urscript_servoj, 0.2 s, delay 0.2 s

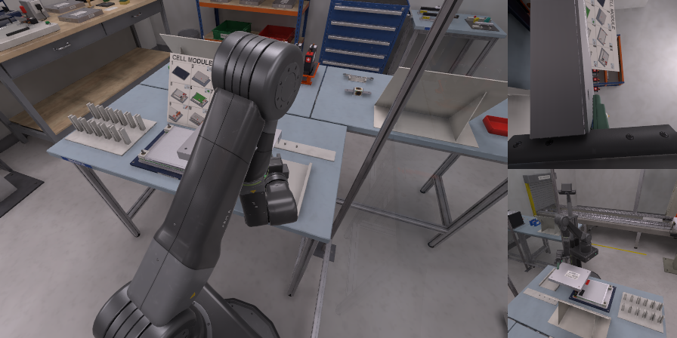R joints 86 52 119 -44 -82 95, 202 -512 144, 74 -67 -4, 4 -1 100, 2. Torso joints 485. Base. Head -50 48. Camera -120 -64 667, 43 -51 -74, -77 -64 0
servoj([1.5028, 0.9102, 2.0838, -0.7728, -1.4277, 1.6533])
rq_move(250)
set_torso([0.485])
set_base([0.000, 0.000, 0.0000])
set_head([-0.8713, 0.8322])

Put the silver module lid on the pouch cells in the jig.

servoj([1.1698, 0.9000, 2.1027, -0.4480, -1.4138, 1.6178])
rq_move(255)
set_head([-0.8700, 0.8322])
